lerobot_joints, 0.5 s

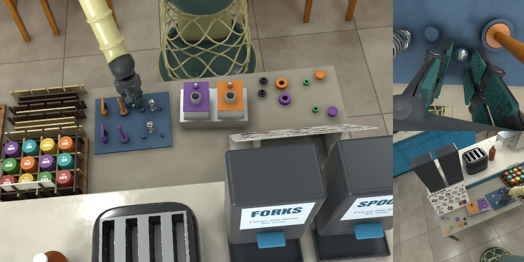R joints 149 21 7 118 -37 -36 39, 643 -285 826, 1 0 -100, -22 -98 0, 26. Torso joints 480. Camera 1534 -13 2289, -46 -3 -89, 5 100 -5
{"j1.pos": 148.7, "j2.pos": 20.8, "j3.pos": 6.6, "j4.pos": 118.4, "j5.pos": -37.4, "j6.pos": -36.3, "j7.pos": 39.0, "grip.pos": 23, "t1.pos": 480.4}

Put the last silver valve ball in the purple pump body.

{"j1.pos": 148.7, "j2.pos": 20.5, "j3.pos": 6.4, "j4.pos": 118.5, "j5.pos": -37.4, "j6.pos": -35.6, "j7.pos": 39.5, "grip.pos": 7, "t1.pos": 480.3}
